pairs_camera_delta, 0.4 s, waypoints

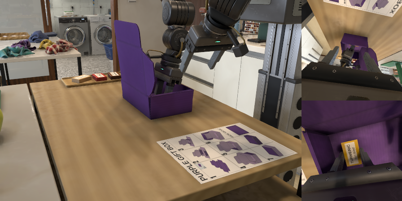R 33 2 964, -23 95 21, -45 -30 84, 46. L 126 -94 773, -21 59 78, -92 13 -36, 77. Base. Camera 351, 0 -94 -33

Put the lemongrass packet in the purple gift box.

R: position x=+3 y=-13 z=-4 grip=+11 | L: position x=+0 y=+0 z=+0 | base forward=+0 left=+0 turn_left=+0.0
